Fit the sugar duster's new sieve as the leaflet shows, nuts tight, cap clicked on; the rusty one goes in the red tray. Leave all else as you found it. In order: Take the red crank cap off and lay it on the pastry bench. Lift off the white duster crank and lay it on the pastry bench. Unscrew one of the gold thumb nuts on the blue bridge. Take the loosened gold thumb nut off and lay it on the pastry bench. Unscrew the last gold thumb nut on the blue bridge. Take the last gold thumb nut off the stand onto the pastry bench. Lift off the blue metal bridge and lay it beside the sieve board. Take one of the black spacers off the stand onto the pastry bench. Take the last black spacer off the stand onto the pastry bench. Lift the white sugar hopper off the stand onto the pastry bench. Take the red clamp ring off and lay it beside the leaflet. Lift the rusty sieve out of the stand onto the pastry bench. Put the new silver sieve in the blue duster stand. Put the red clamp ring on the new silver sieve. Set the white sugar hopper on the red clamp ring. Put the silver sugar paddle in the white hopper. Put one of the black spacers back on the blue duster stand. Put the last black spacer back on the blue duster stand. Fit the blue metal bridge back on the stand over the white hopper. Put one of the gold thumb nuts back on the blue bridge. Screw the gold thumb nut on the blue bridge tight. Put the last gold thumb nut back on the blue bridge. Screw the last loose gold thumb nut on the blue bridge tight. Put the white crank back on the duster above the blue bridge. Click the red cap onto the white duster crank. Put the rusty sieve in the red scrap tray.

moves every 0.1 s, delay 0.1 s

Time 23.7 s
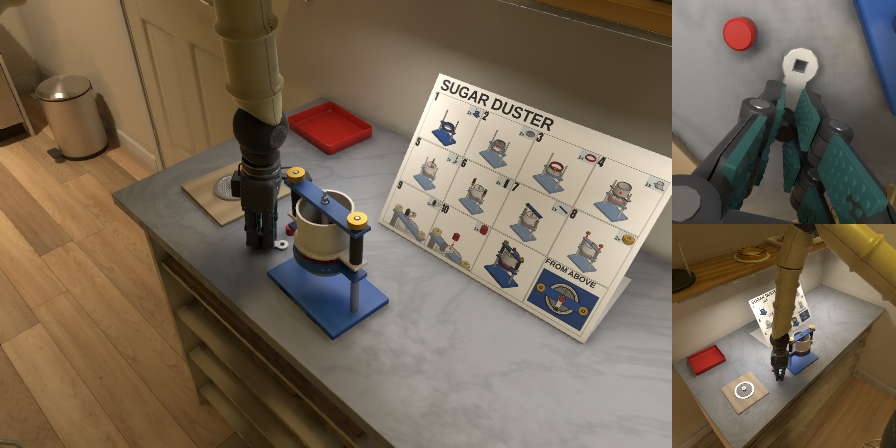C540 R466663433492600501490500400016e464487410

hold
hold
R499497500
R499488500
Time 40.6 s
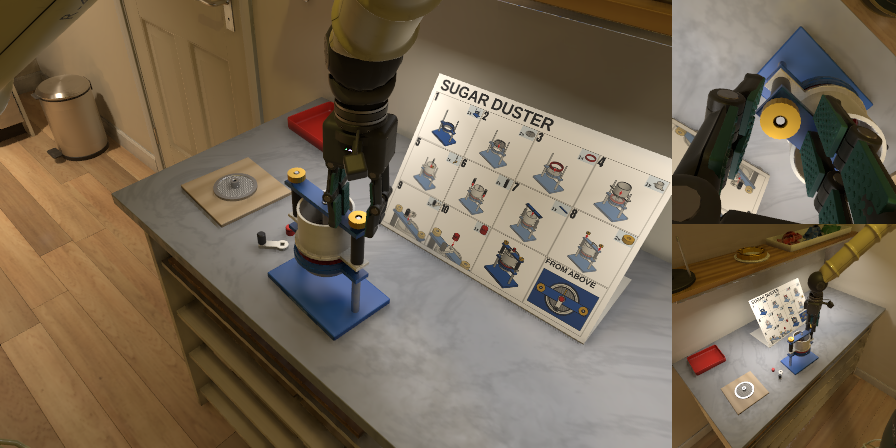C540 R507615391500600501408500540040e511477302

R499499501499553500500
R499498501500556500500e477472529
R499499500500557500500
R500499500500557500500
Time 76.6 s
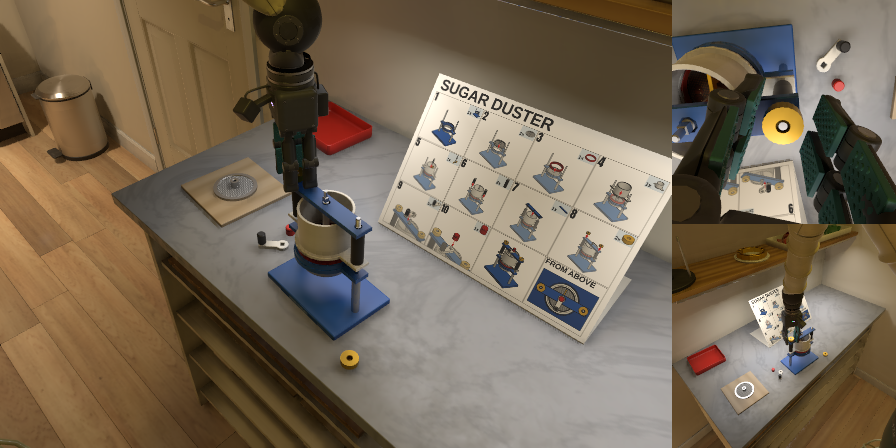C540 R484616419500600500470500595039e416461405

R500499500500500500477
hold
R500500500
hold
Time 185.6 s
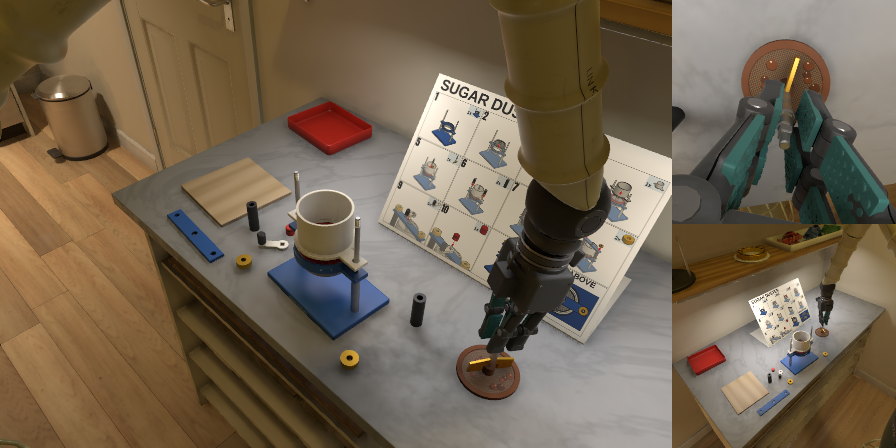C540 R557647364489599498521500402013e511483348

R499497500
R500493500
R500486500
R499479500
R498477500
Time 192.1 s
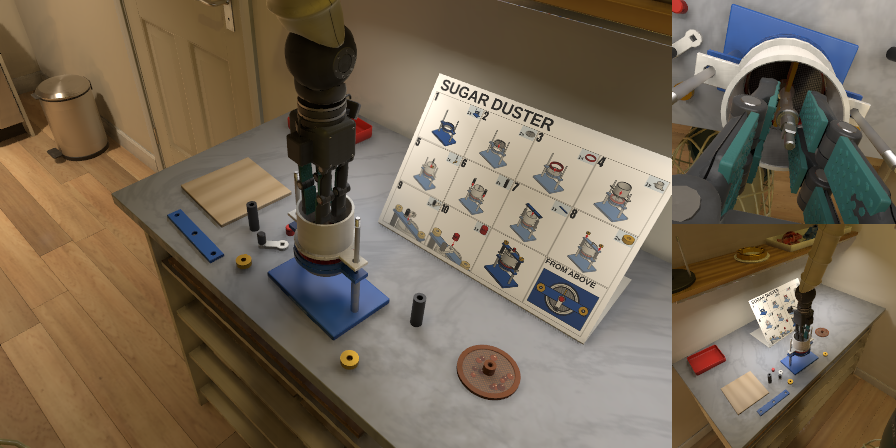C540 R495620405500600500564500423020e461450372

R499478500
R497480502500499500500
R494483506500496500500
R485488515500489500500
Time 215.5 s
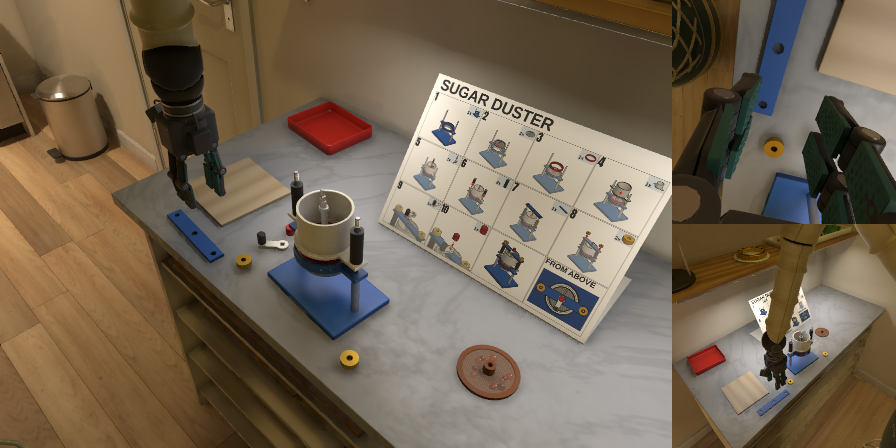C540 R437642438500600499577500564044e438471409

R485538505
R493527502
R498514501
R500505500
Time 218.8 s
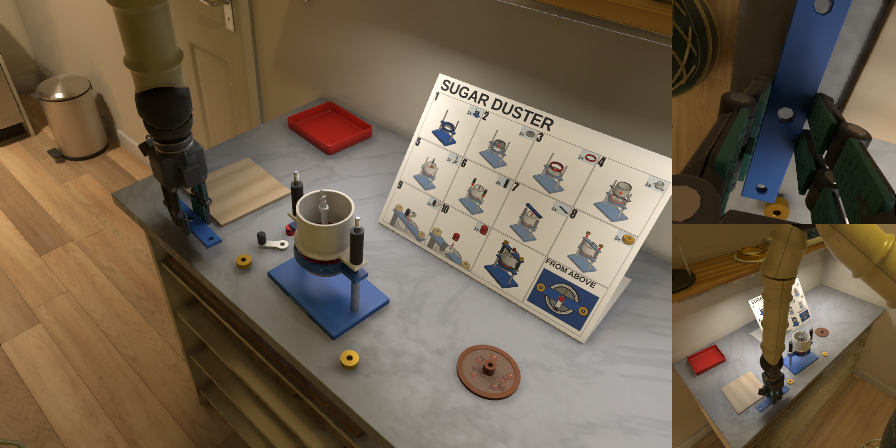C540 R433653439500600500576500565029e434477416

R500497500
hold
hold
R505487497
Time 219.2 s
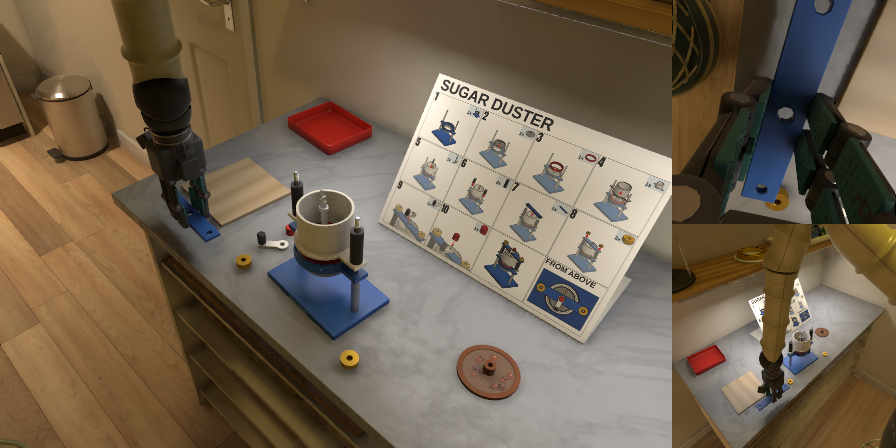C540 R433652439500600500576500565029e435476415

R512473494
R520464488
R527462484
R533462482
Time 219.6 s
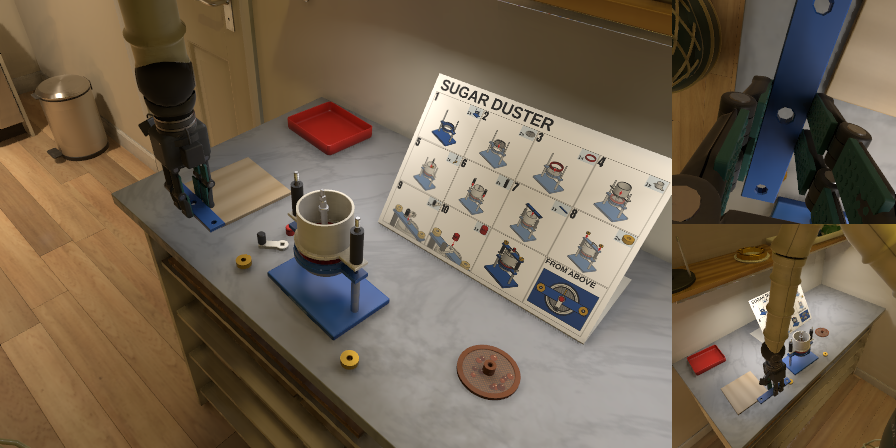C540 R439640435500600500576500565029e443465402

R536464482
R536466480500501500500
R536467480
R538467479
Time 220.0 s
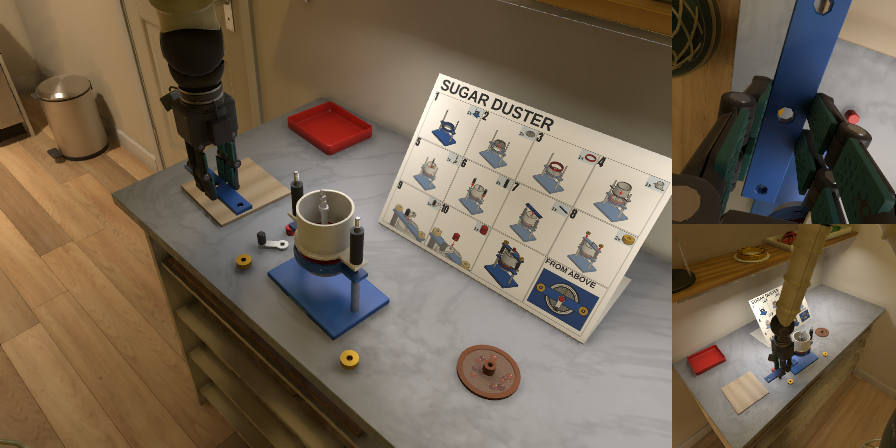C540 R454625427499600501577500564029e457453380

R540469479
R541470479
R542471478
R543473479499501499500
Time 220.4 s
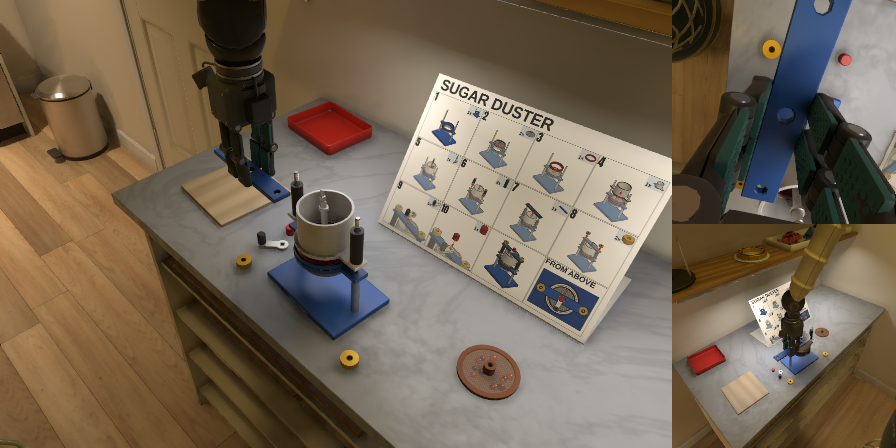C540 R472611417499600501577500564029e469447356

R544477479
R544487480
R540498481
R528509487
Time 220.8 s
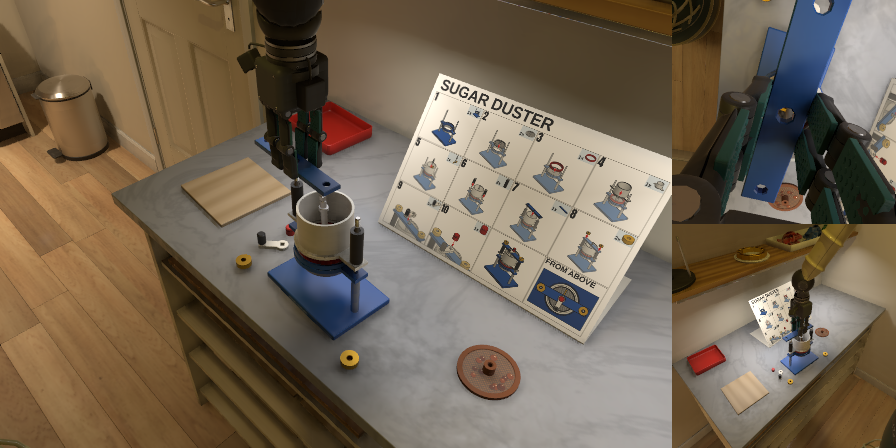C540 R488604408499600501577500564029e476447342

R515516493e512509505
R505512498e506506508
hold
hold
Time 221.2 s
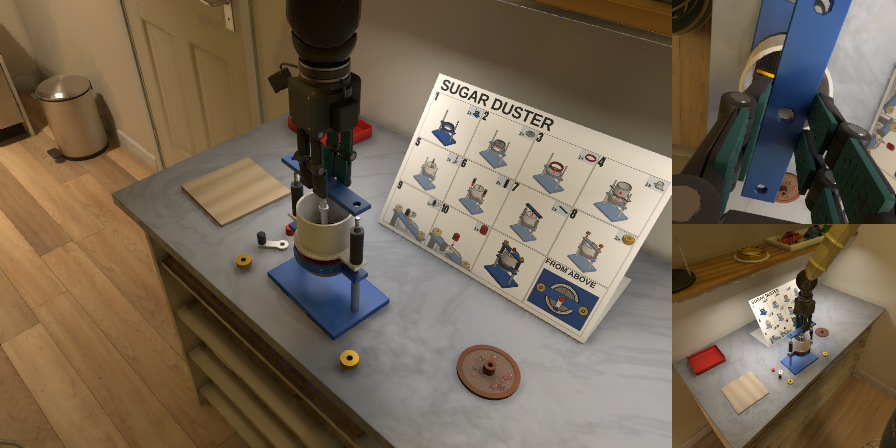C540 R496609405500600500577500564029e481450340

R499499499
hold
hold
R499500501
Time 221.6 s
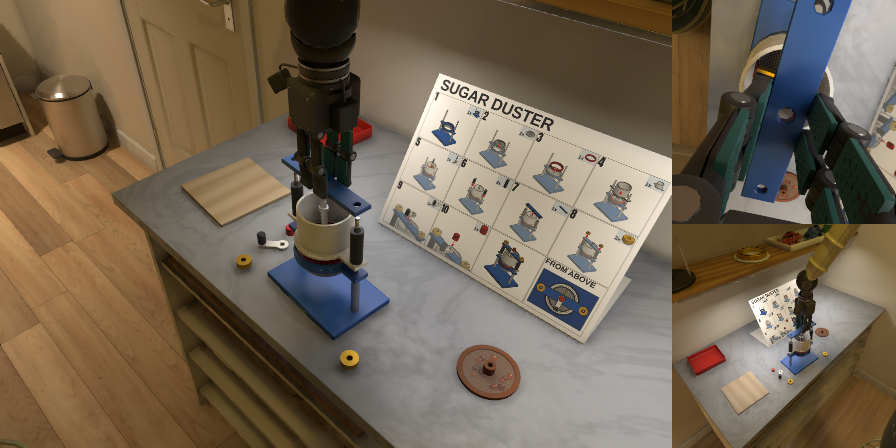C540 R496609404500600500577500563029e481450341

R499500501
hold
hold
R497502503
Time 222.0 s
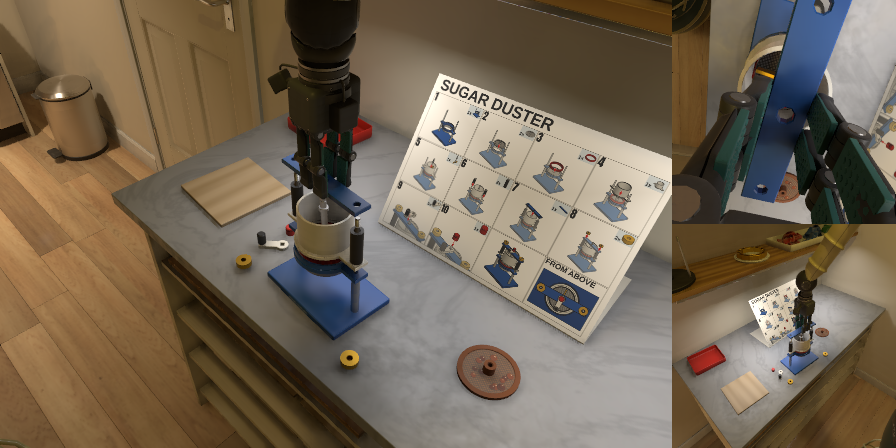C540 R496609405500600500577500563029e481450341

R495505504
R496506504
R498505502
R500504500
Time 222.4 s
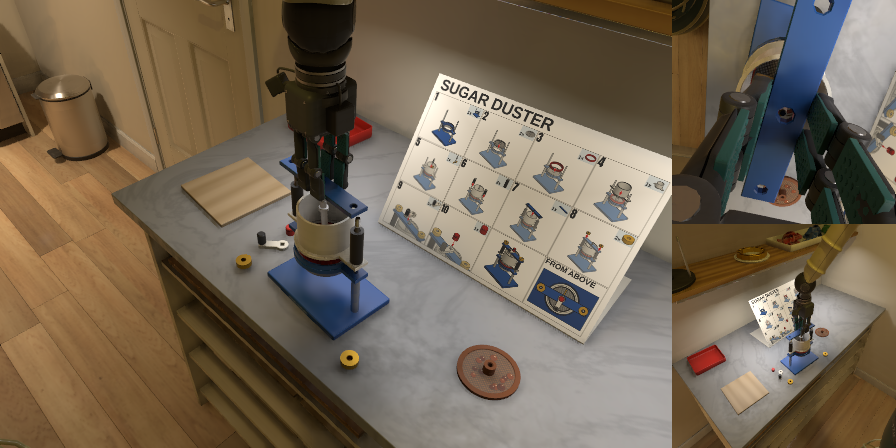C540 R495611406500600500577500563029e481451345

R500504499
R501504498
R502504498
R502505498
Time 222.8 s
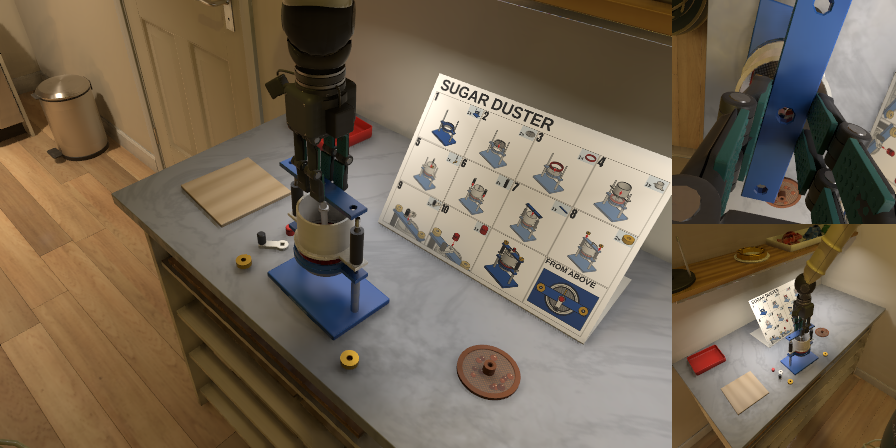C540 R495611406500600500577500563029e481451345

R502505498
hold
hold
R500507500
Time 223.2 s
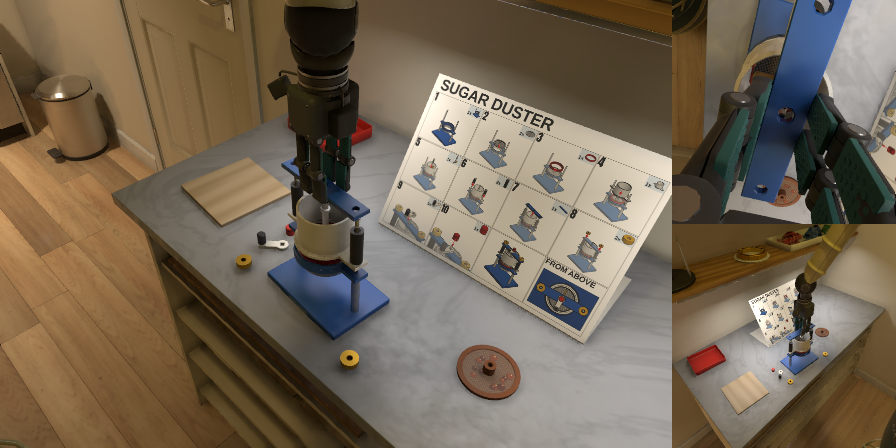C540 R496611405500600500577500564029e481451344

R500510499
R500513499
R500517500
R501521500
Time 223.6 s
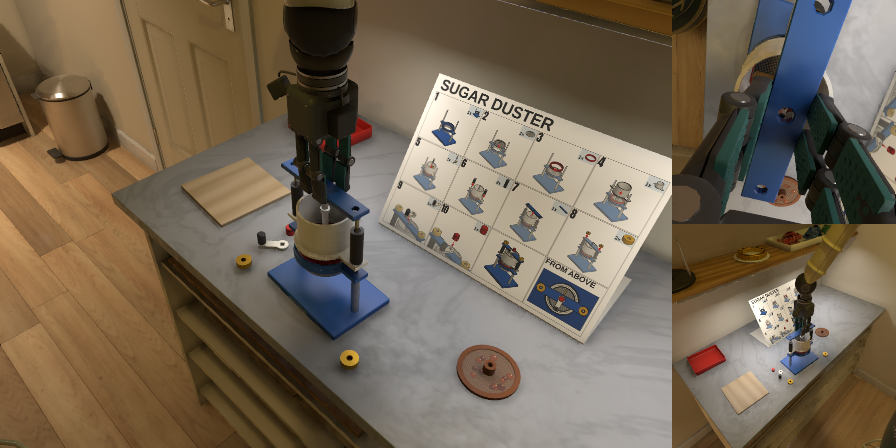C540 R496611405501600500577499564030e481452346

R501522500
R501520499
R501518499
R501515498
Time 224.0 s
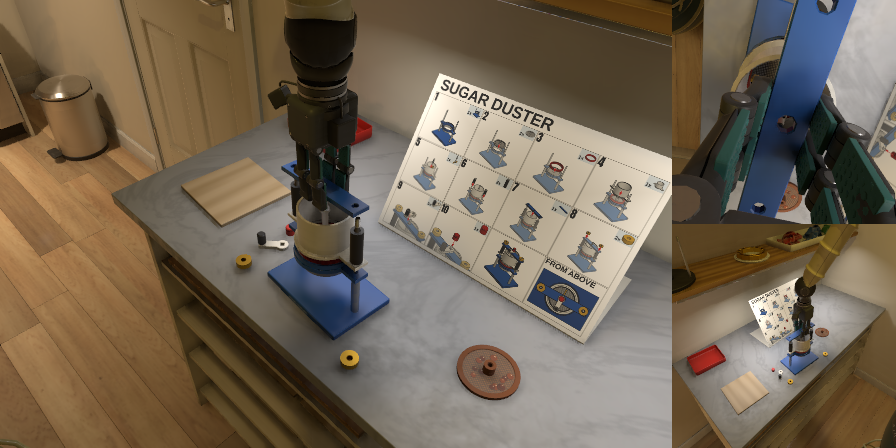C540 R496615406500600500577500563029e482453348

hold
hold
hold
R501506499
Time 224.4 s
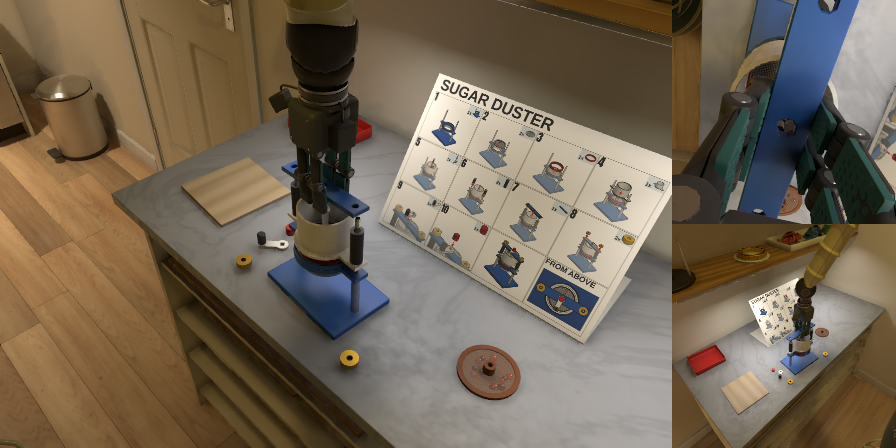C540 R496616405500600501577500563028e483454348

R501502499
R501498500
R500495500
R499494500502496501500
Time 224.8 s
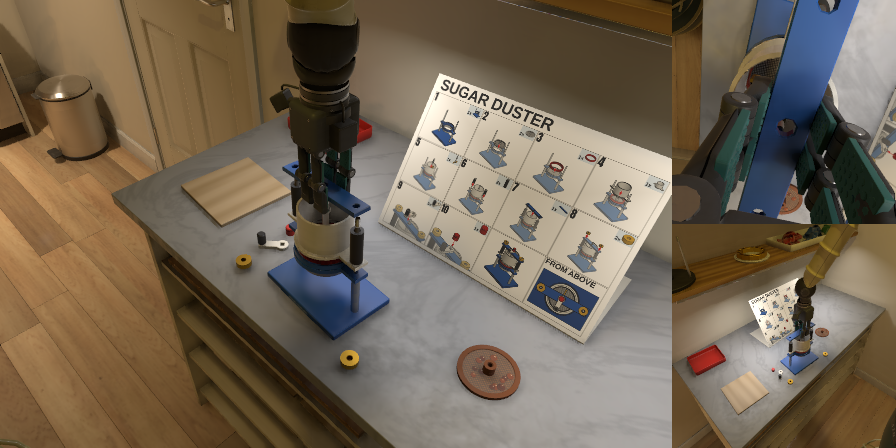C540 R496616405500600500577500563028e482453347

R500495499503492503500
R502497498504491504500
R502500499504492504500
R500500500502495502500
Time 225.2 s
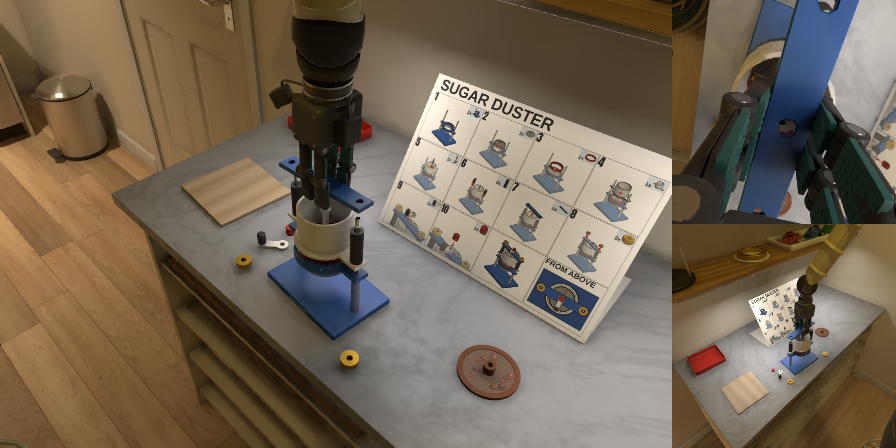C540 R497614405495600505570500571028e490456336

hold
hold
hold
hold
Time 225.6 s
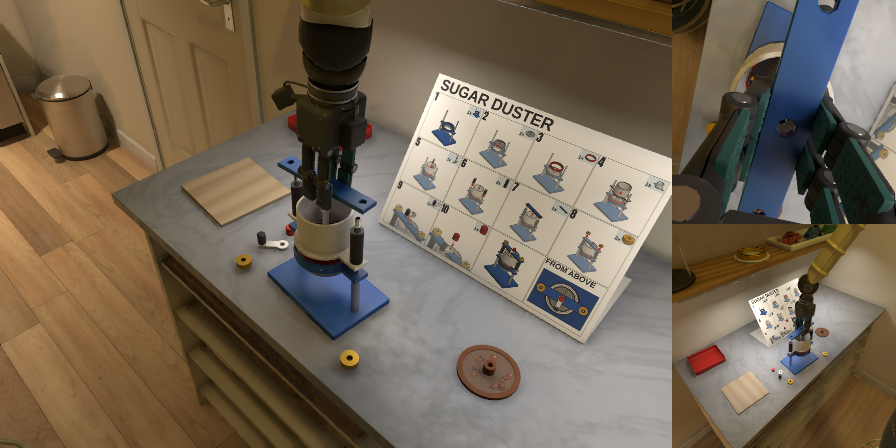C540 R496614405494600505568500573028e491457335

hold
R500500499
hold
hold
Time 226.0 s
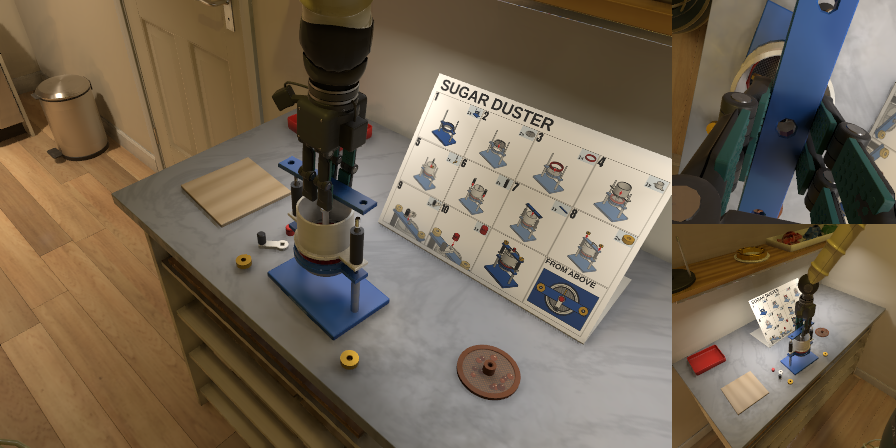C540 R497614405494600505568500573028e491457335

hold
hold
R500502500
R499504501
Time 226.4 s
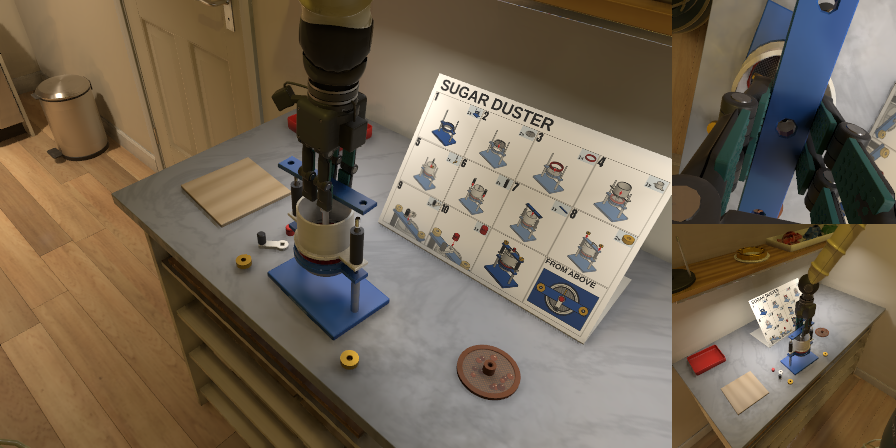C540 R497614405494600505568500573028e491457336

R499505501
R500505500
R500505500
R499504500
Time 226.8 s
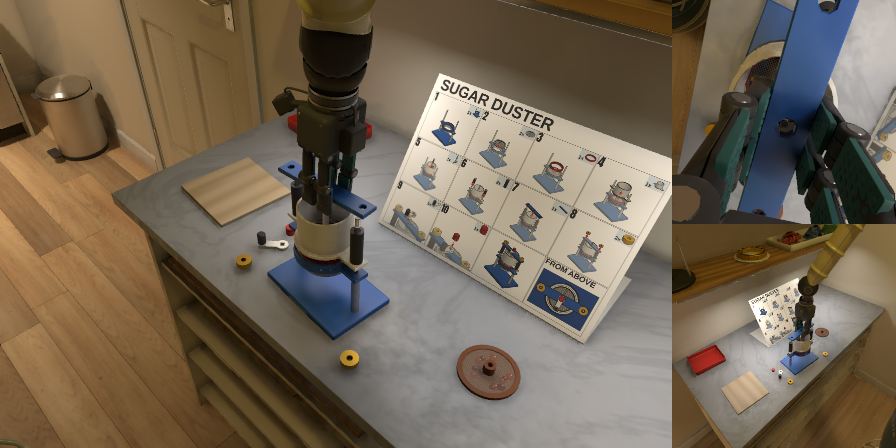C540 R497616405494600505568500573028e492458337

R499502500
hold
hold
R499501500500500500514
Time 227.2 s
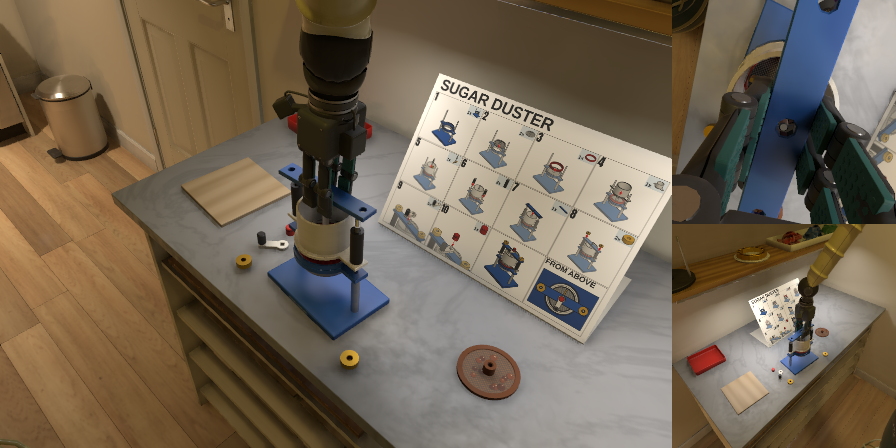C540 R497617405494600505568500573028e492458338

hold
hold
hold
R499497500499500499500
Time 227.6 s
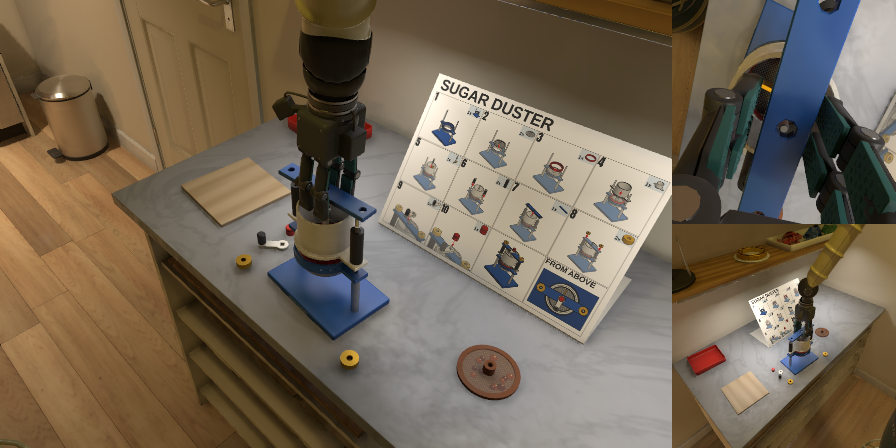C540 R497618405494600505568500573043e492458339

R499493500498500498500
R498491501497500496500
R498490501497500496500
R498492501497500497500
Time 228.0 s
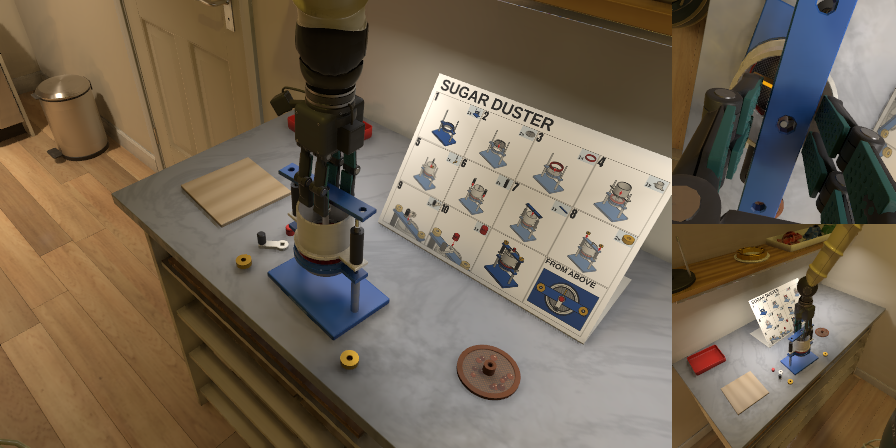C540 R496616405497600503568500573043e488455341

R499496500
hold
hold
hold
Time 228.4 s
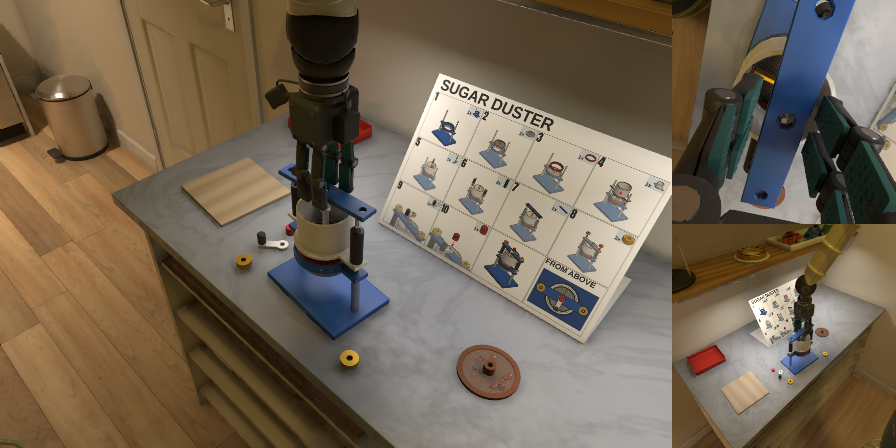C540 R496614405500600500568500573042e484453343

R499499500
R499499500
R499498500
hold
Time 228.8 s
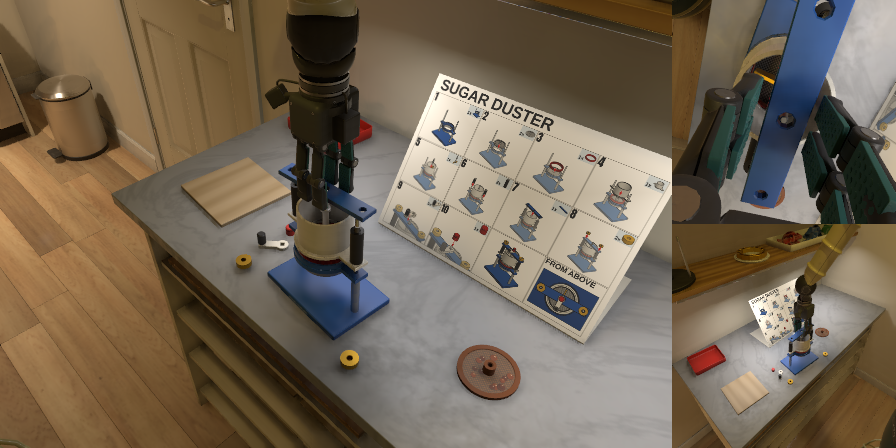C540 R496613405500600500568500573042e484453343

hold
hold
R499500501500500500479
hold
R499500500
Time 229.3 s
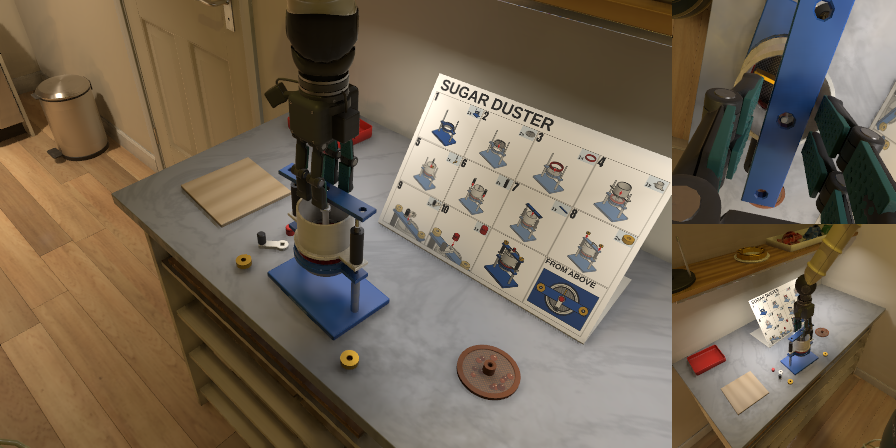C540 R496613405500600500568500573038e484453343

hold
hold
hold
R500499500
R500498500
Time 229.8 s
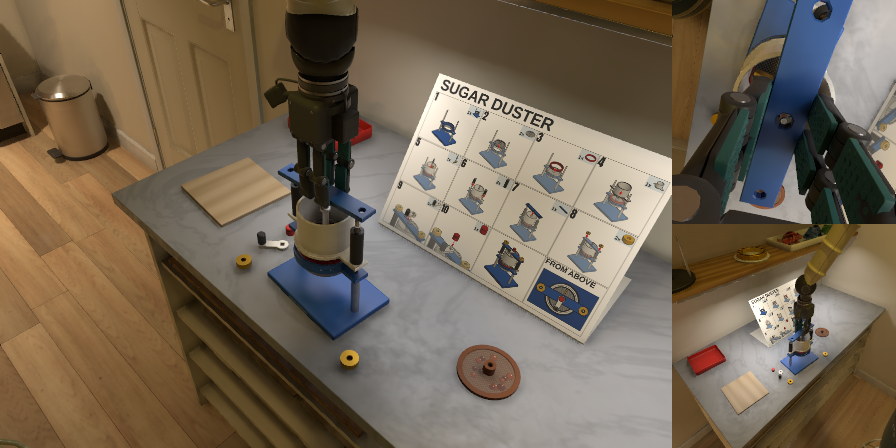C540 R496613405500600500568500573029e484453343

R500497500500502500500
R499498500500505500500
R499499500500508500500
R499499500500509500500
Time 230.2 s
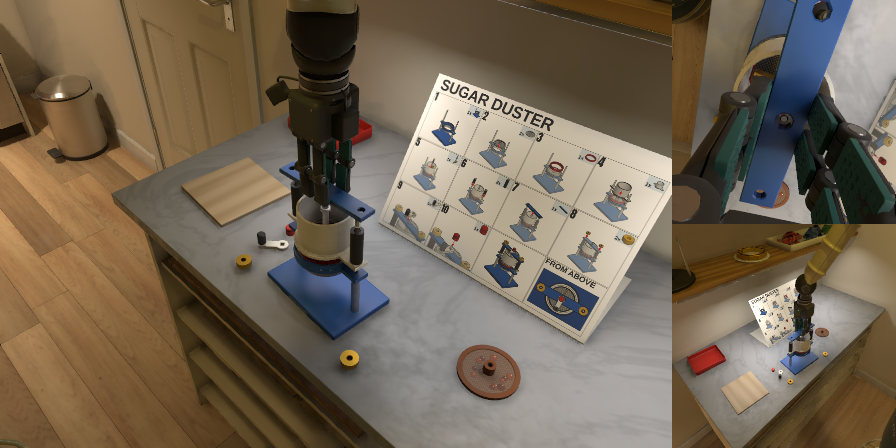C540 R496613405500600500573500568029e483452344

R499499500500507500500
hold
hold
R500501500
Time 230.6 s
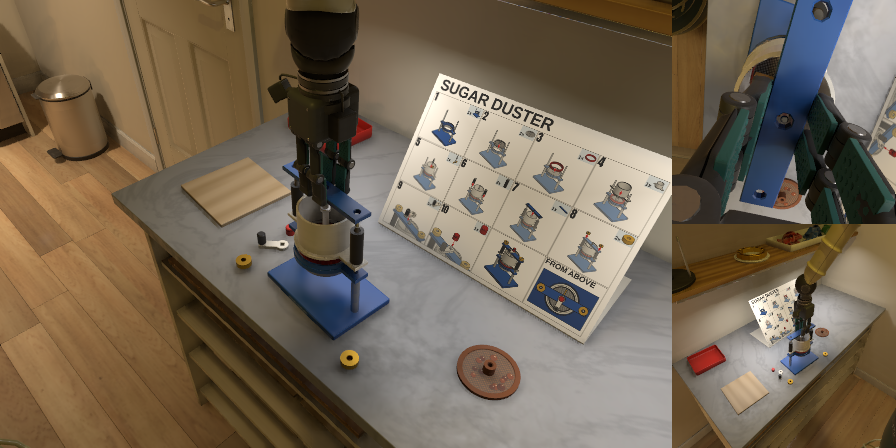C540 R496612405500600500577500564029e482452345

R500502500
R499504500
R499504500
R498505500
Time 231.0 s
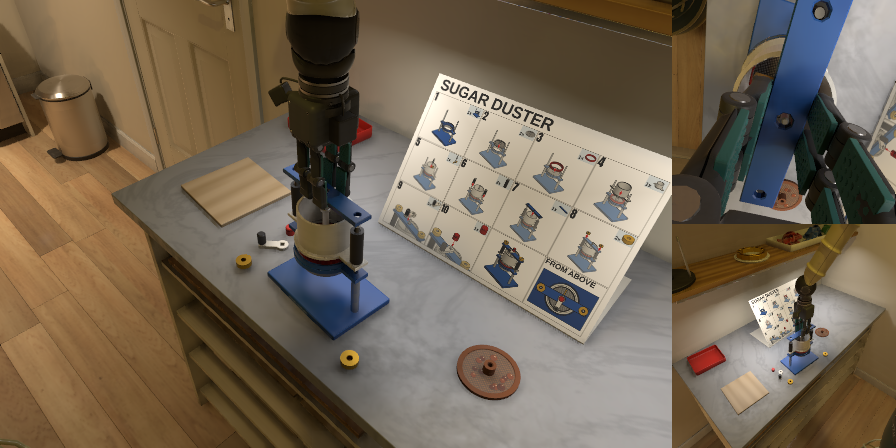C540 R496614405500600500577500564029e482452346

R498506500
R498507500
R498507500
R498507500
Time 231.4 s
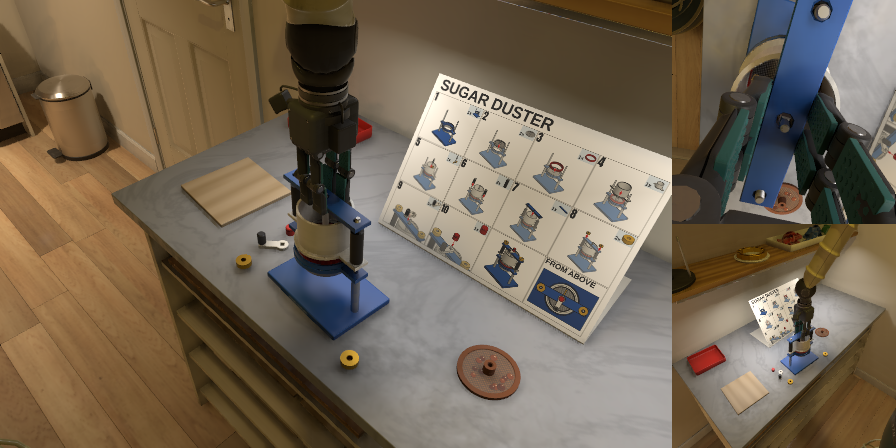C540 R496617405500600500577500564029e482453349

R498506500
hold
hold
hold
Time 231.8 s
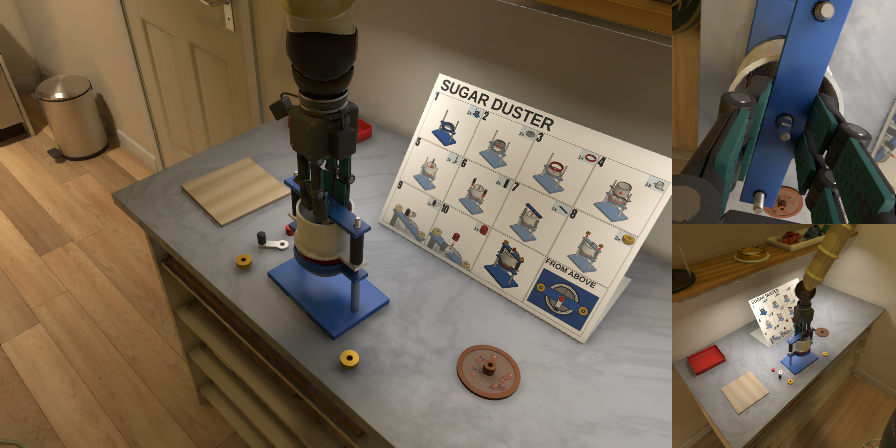C540 R496619405500600500577500564029e483454351

R498500500500500500515
hold
hold
hold
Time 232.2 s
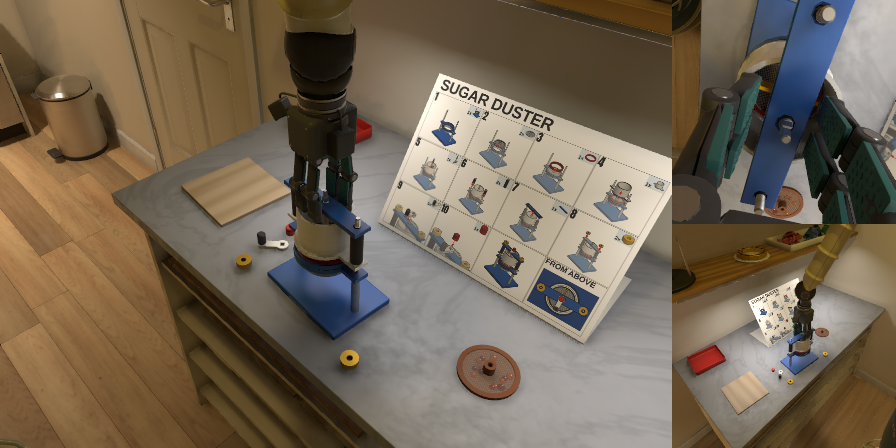C540 R495619405500600500577500564045e482454351

R499493500500501500500
R497482501500502500500
R487475505500505500500
R472474510500509500500
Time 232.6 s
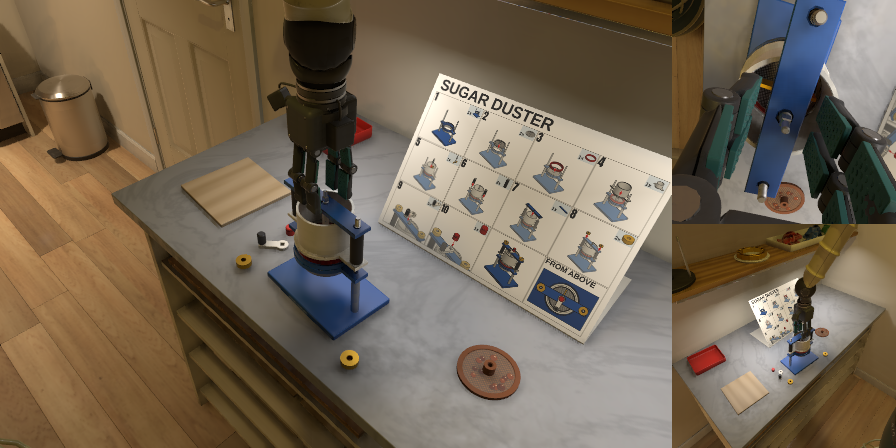C540 R493613406500600500580500561045e479451347

R460482516500512500500
R454496519500515500500
R454513519499516500500
R458527518500517501500
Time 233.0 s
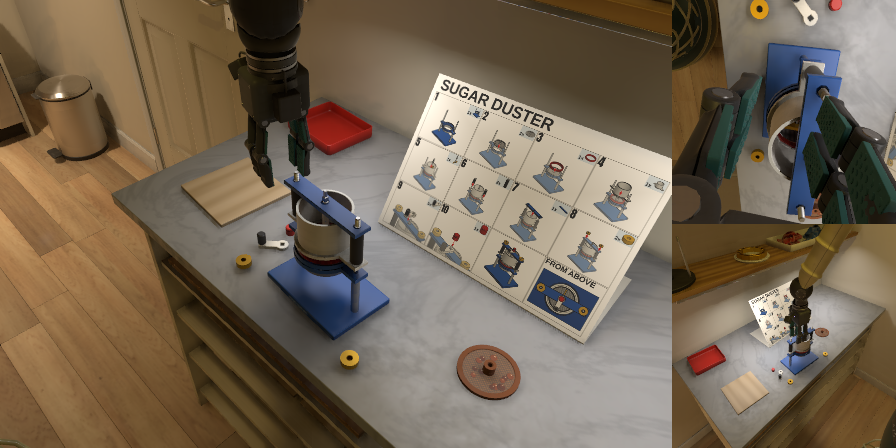C540 R477609412501600500589499545045e467446354

R465537515500518501500
R473544510500518501500
R479548506501517500500
R484550503501517500500
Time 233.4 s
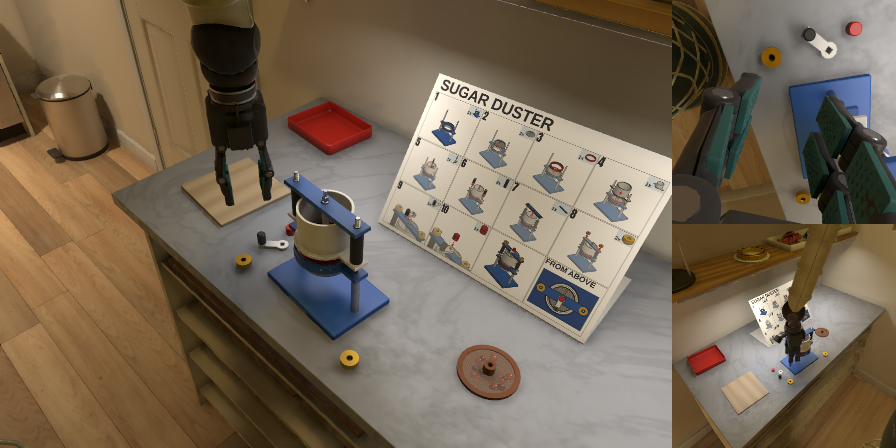C540 R463626418500600499598500520045e455452379

R488552502501516501500
R492554501501515501500
R496548501501512500500
R498536501500509500500
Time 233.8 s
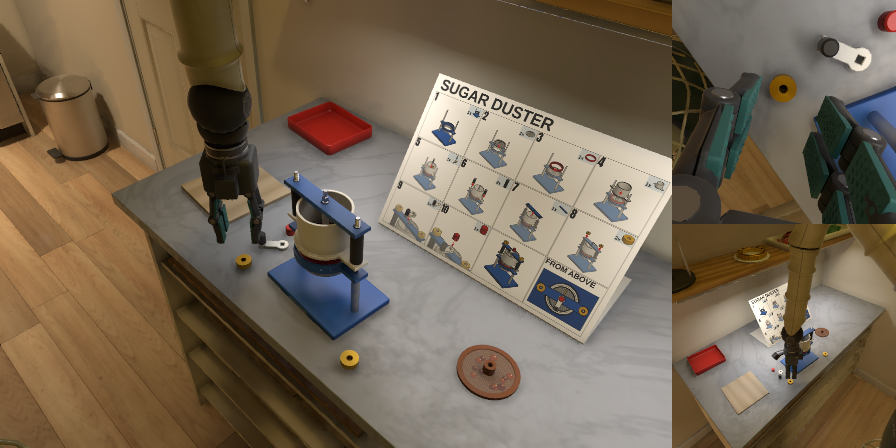C540 R459651420500600500600500495045e453473405

R499521500500505500500
R500508500
hold
R500500499
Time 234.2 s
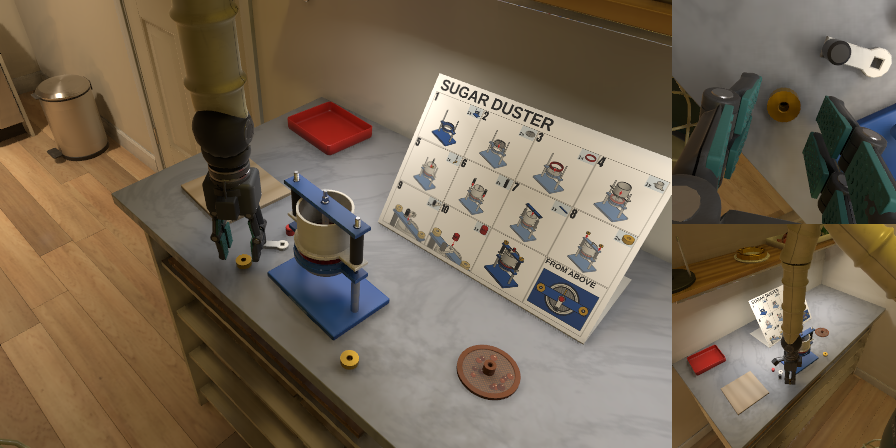C540 R459656420500600500600500491045e454479409

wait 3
R500500500
hold
hold
R500509500500501500500
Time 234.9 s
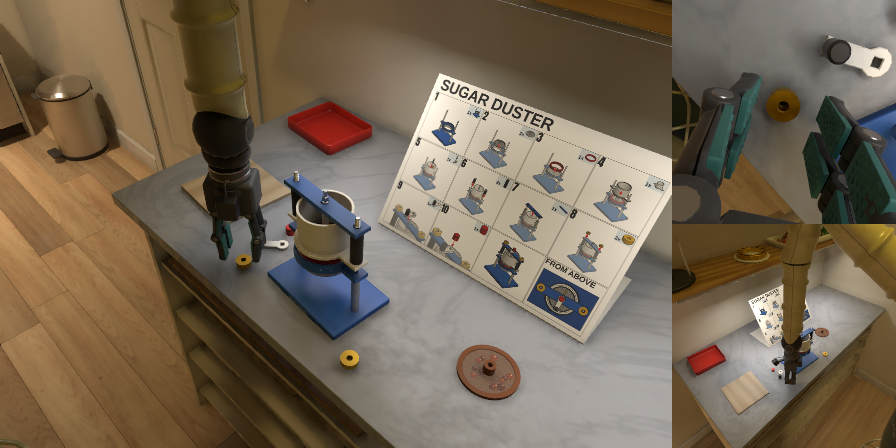C540 R459656420500600500600500491045e454479409

R500518501
R500519501
R500515500
R500507500
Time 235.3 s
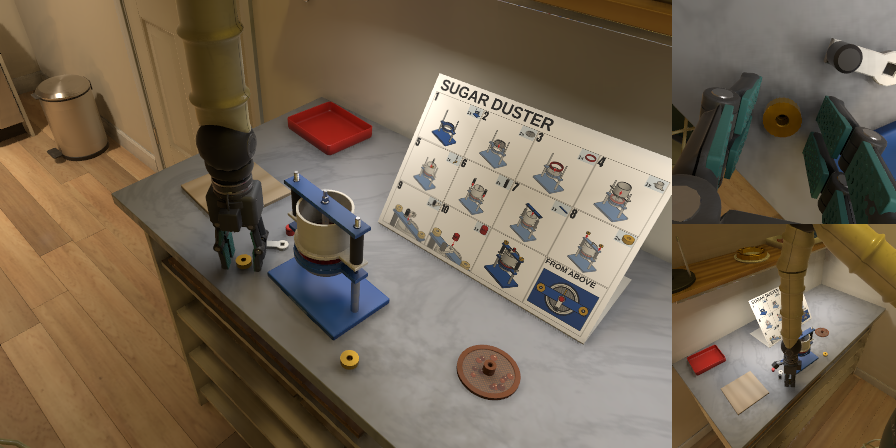C540 R459664420500600500599500490045e456486414

hold
R500499500
hold
R500500500500500500472
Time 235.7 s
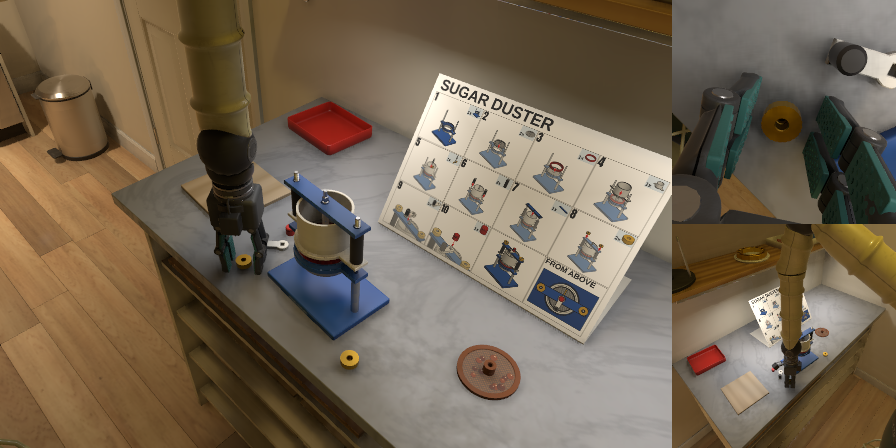C540 R459664420500600500599500490045e456486414

hold
hold
hold
hold
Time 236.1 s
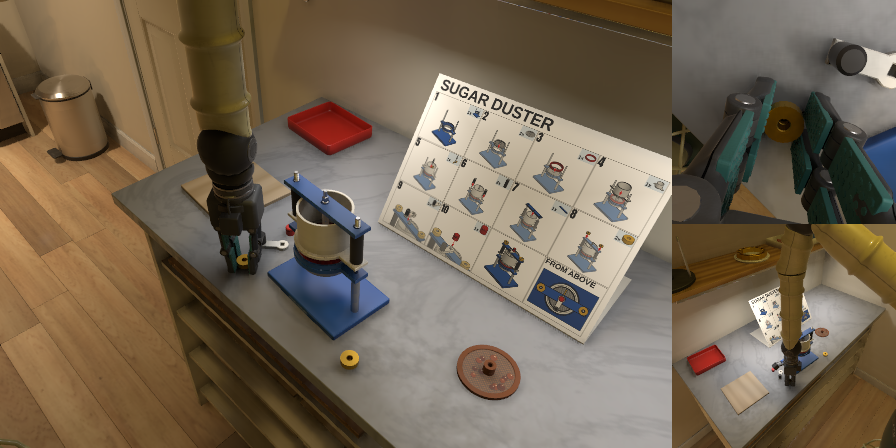C540 R459664420500600500599500490024e456486414

hold
R500499500
R499495500500500500490
R499489500
R499481499
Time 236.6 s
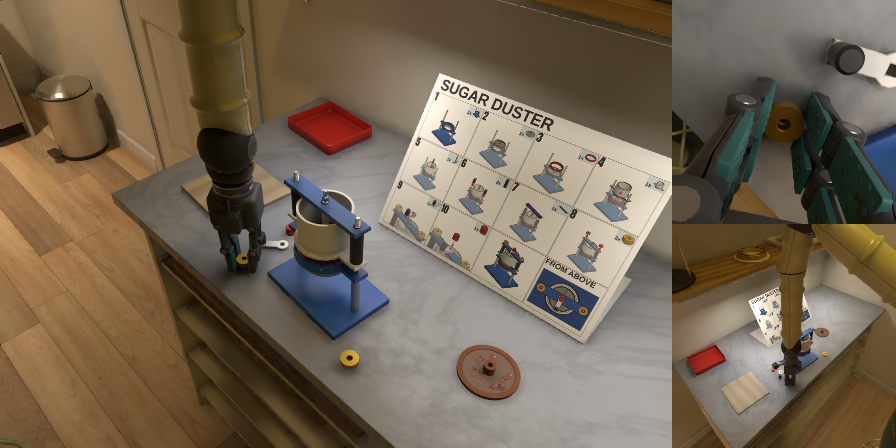C540 R459662420500600500599500490024e456484413

R499475499
R500476500
R500481500
R500490500
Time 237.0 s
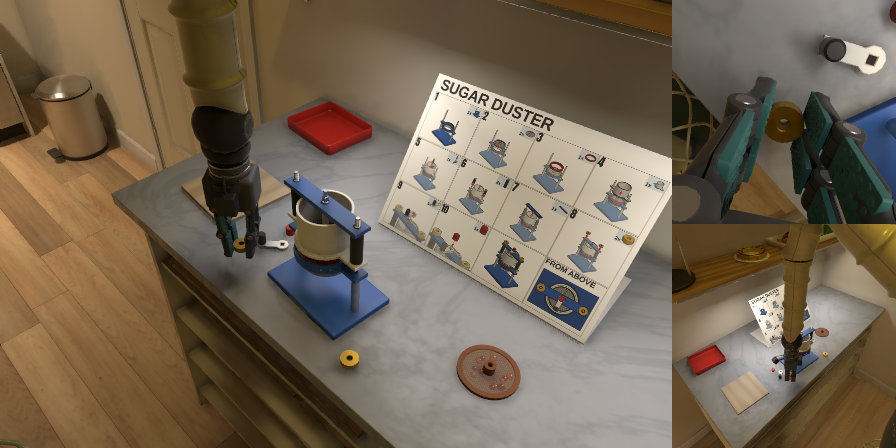C540 R459652420500600500599500490024e454475407

hold
hold
R500489500500488500500
R500477500500474500500
